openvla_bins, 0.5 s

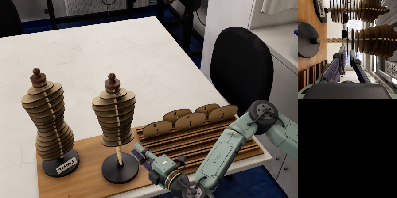R -33 168 1033, -67 -46 58, 0 -78 -62, 12. Base. Camera 950, 0 -78 -62

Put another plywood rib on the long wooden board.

105 112 148 128 128 129 19 128 128 128
